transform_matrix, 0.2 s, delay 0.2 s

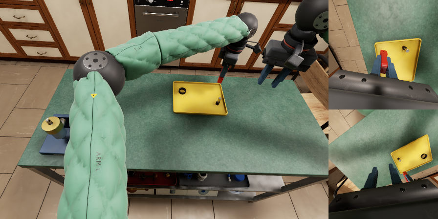R 663 -182 254, 0 0 -100, 34 94 0, 32. L 855 -135 115, 1 0 -100, -92 39 -1, 13. Camera 301 181 619, 58 -7 -81, -5 -100 5
right matrix: -0.941 0.337 -0.003 0.663 0.337 0.941 -0.001 -0.182 0.002 -0.002 -1.000 0.254; gripper: 0.032
left matrix: -0.392 -0.920 0.007 0.855 -0.920 0.392 0.001 -0.135 -0.004 -0.006 -1.000 0.115; gripper: 0.013

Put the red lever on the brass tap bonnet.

right matrix: -0.941 0.337 -0.003 0.664 0.337 0.941 -0.002 -0.181 0.002 -0.003 -1.000 0.254
left matrix: -0.364 -0.931 -0.003 0.833 -0.931 0.364 0.001 -0.077 0.000 0.004 -1.000 0.141; gripper: 0.000
